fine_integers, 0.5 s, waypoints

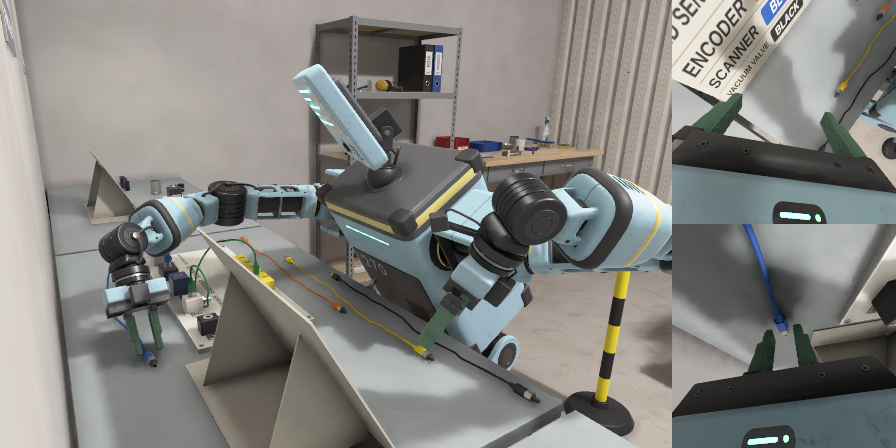R 662 -18 891, -5 55 -83, -100 -9 0, 27. L 313 393 1035, 20 -43 -88, -90 -43 1, 110. Base. Camera 773 845 1354, -50 -82 -27, -86 52 1
66186,-1836,89080,-19792,18118,6031,2662,31313,39271,103476,23836,-14999,5861,11000,0,0,0

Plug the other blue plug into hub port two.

66074,-2115,87466,-19813,18107,6030,2662,31285,39218,103473,23836,-14999,5860,11000,-10,-43,0
